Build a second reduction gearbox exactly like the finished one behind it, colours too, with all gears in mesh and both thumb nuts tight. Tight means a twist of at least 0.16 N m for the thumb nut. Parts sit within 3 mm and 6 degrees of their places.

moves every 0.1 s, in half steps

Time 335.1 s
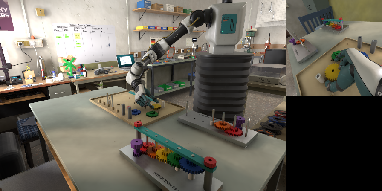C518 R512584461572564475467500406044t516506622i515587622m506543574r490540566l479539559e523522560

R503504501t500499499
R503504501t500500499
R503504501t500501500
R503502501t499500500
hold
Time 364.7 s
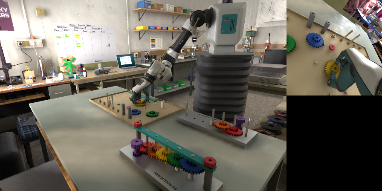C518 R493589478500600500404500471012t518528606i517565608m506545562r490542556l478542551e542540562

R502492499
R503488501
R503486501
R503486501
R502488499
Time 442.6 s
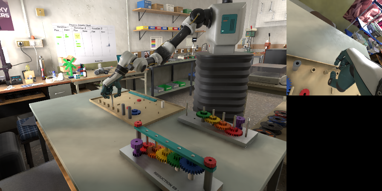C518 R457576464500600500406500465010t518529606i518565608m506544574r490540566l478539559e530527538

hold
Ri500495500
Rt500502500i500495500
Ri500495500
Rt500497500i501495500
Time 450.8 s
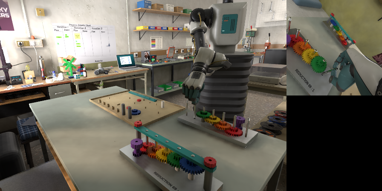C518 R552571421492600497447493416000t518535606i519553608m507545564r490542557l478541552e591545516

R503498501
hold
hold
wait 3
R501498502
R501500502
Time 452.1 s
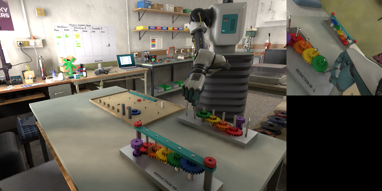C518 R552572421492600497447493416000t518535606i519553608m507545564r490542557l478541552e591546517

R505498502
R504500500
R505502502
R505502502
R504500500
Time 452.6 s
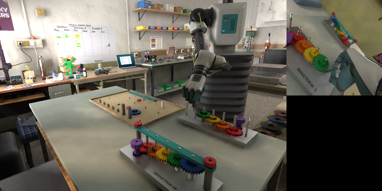C518 R553573421492600497447493416000t518535606i519553608m507545564r490542557l478541552e592546517

R503500501
R503500501
R503502501
R503502501
R503502501
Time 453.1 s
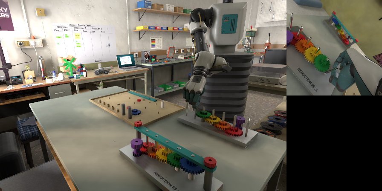C518 R553574421492600497447493416000t518535606i519553608m507545564r490542557l478541552e592546517

R503502501
R501502502
hold
R502500504
R503496501
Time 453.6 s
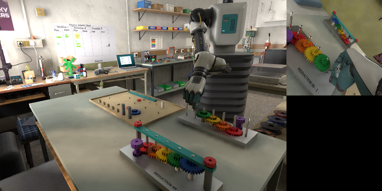C518 R553575421492600497447493416000t518535606i519553607m507545564r490542557l478541552e592546517

hold
hold
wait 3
Rt500502500i501498499
Rt500500499i500499500
Rt500498500i500502500
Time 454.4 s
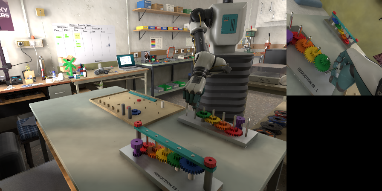C518 R553575420492600497447493416000t517535606i519553608m507545564r490542557l478541552e592546517

Rt500495501i499504500
Rt499489500i498514499m500499503r500500502l500500502
Ri498514500m500499505r500498503l500500503
Rt500496500i499509500m500500506r500499506l500500503
Rm500500506l500498504
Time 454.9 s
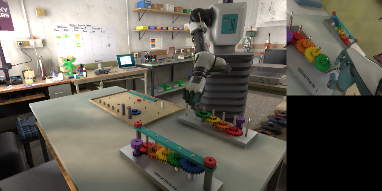C518 R553575420492600497447493416017t517524606i517568607m507544569r490540561l478541555e592546517

R503494503m500500505r500500504
R502490504l501499503
R502482504r500500502
R503474501
R505468502l500500501
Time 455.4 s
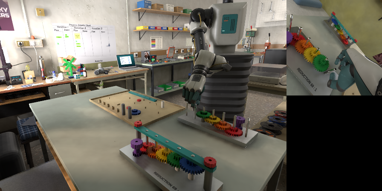C518 R553573421492600497447493416015t517525606i517568607m507544574r490540566l479540559e592546517

R503466503
R502472504
R500478500
R500486500
hold
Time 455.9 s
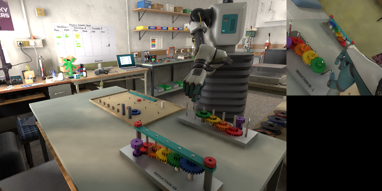C518 R553567421492600497447493416015t517525606i517568607m507544574r490541566l479539560e592545515

hold
hold
R499492507
R495488513
R486482523500502500500
R478478537502506499500
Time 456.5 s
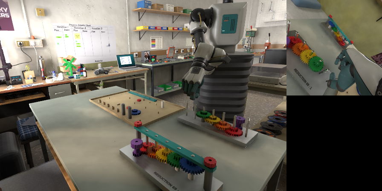C518 R551565423492600497446493416015t517525606i517568607m507544574r490541566l479539560e591545517

R467480552501510497500
R458486567501514497500
R452494574501518497500
R451498576500520496500
R452500578502518495500
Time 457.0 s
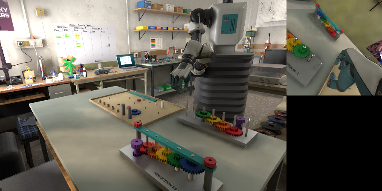C518 R540563439495600498436495424015t517525606i517568607m507544574r490541566l479539560e582550527

R452502583502518495500
R450506579503518497500
R452514574503520497500
R457526563502518495500
R465540556500516496500
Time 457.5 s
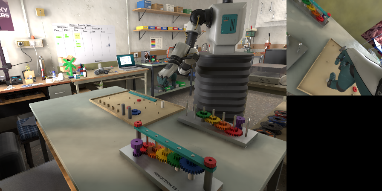C518 R528567458499600500424499435015t517525606i517568607m507544574r490541566l479539560e565551546

R473544544501510497500
R481542532500506500500
R489530520
R496518512
R502506506
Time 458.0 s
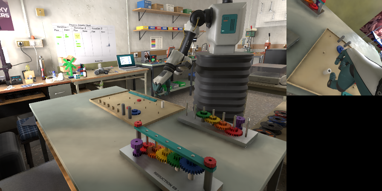C518 R523576466500600500421500439015t517525606i517568607m507544574r490541566l479539560e559550557

hold
R502498499
hold
hold
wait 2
R504498498
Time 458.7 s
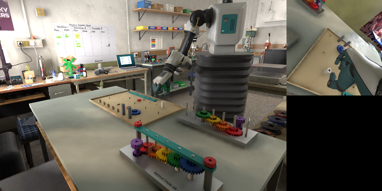C518 R523577467500600500421500439015t517525606i517568607m507544574r490541566l479539560e560550558

hold
hold
hold
R502500499
R502502499
R503508501
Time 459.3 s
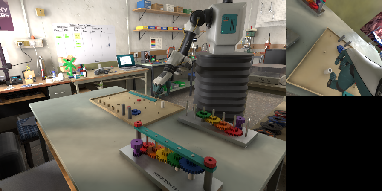C518 R523577466500600500421500439015t517525606i517568607m507544574r490541566l479539560e560550557

R501516502
R501522502
R500524500
R502522499
R504520498
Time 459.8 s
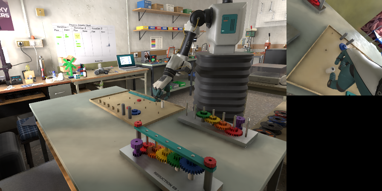C518 R523583466500600500421500439015t517525606i517568607m507544574r490541566l479539560e562550558

R504512498
R501506497
hold
R502498499
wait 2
Rt500505500i500495500
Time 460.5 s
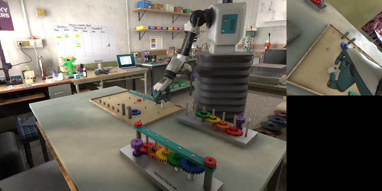C518 R523585466500600500421500439015t517526606i517568607m507544574r490541566l479539560e563551558

hold
hold
Rt500502500i500495500
Rm499500501
Rt500502500i500495500
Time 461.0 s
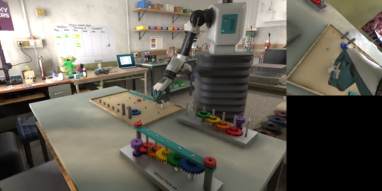C518 R523585466500600500421500439006t517531607i518560608m506544574r490541566l479539560e563551558

Rt500503500i500495500
Rt500500499i500499500
Rt501502498i501498498m500500499r500500499l500500499
Rt501503498i501496497m500500497r500500497l500500497
hold
Rt500503499i500495498m500500497r500500497
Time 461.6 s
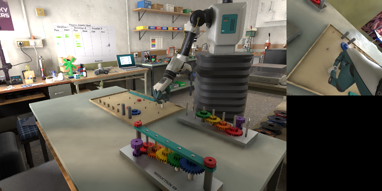C518 R523585466500600500421500439004t518533606i519559607m506544572r490541563l479540557e563551558

Rm500500497r500500497l501501498
Rm500500497l501501498
Rm500500497r499500497l501501498
Rm500500497r499500497l500500498
hold
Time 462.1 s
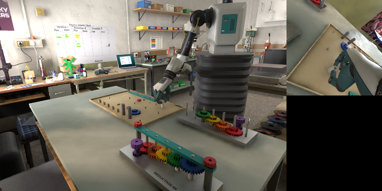C518 R523585466500600500421500439004t518533606i518559608m506544567r490541559l479541554e563551558

Rm500500497r500501498l500500498
hold
hold
R502494499i501495498m500501499r500501499l500501499
R502486499
R502476499
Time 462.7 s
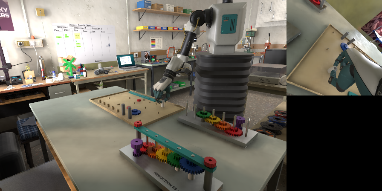C518 R523584466500600500421500439004t518533606i518559608m506545564r490542557l478541552e563551558

R502466499
R504454498502498499500
R506446498502496499500
R514442486500492500500
R521442472500488500500
